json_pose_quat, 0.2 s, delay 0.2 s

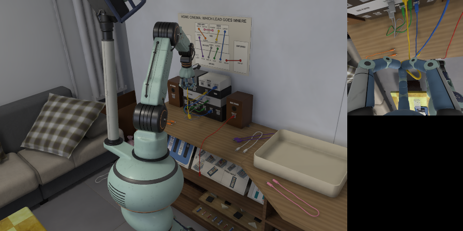R 488 257 260, 9 11 -99, -64 -76 -14, 5, tips 0 -19 133, 5 -3 134, -5 -3 134. Base. Camera -715 -866 923, 61 65 -45, 70 -71 -7
{"arm": {"position": [0.488, 0.257, 0.260], "rotation": [0.065, -0.938, 0.341, -0.023], "gripper": 0.005, "thumb": [0.000, -0.019, 0.133], "index": [0.005, -0.003, 0.134], "middle": [-0.005, -0.003, 0.134]}, "base": [0.000, 0.000, 0.000]}

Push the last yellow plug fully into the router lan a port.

{"arm": {"position": [0.491, 0.247, 0.254], "gripper": 0.009, "index": [-0.008, -0.004, 0.125], "middle": [0.008, -0.005, 0.125]}}
